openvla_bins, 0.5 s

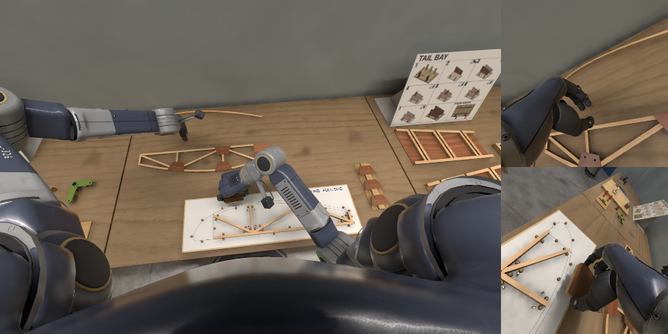R -62 105 656, -3 44 90, -98 17 -12, 45, tips 14 5 124, 15 87 125, 6 45 63, -10 43 56, -22 42 51. L -271 -129 758, 1 46 89, 38 82 -43, 18, tips 15 -30 124, 24 -63 125, 6 -63 125, -10 -40 66, -21 -39 59. Base. Head -6 63. Camera 715, 0 -45 -89

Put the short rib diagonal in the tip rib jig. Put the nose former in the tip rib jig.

71 185 98 130 133 137 81 130 128 128 128 128 128 128 128 128 128 128 128 128 128 128 110 101 144 128 151 175 47 128 128 128 128 128 128 128 128 128 128 128 128 128 128 128 128 128 128 128 128
